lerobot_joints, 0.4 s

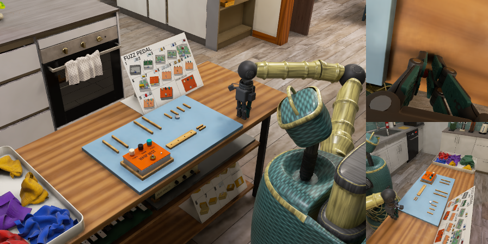R joints 139 63 61 121 -65 -93 51, 569 -310 22, 0 0 -100, 3 -100 0, 12. Torso joints 281. Base. Camera -418 999 1080, 60 -56 -57, -68 -73 0
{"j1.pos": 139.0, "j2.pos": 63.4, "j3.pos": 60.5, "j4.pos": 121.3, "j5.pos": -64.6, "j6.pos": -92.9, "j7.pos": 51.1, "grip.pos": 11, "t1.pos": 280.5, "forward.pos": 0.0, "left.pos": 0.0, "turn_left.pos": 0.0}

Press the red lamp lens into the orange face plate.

{"j1.pos": 139.0, "j2.pos": 57.7, "j3.pos": 63.1, "j4.pos": 120.2, "j5.pos": -60.8, "j6.pos": -91.9, "j7.pos": 55.0, "grip.pos": 0, "t1.pos": 279.0, "forward.pos": 0.0, "left.pos": 0.0, "turn_left.pos": 0.0}
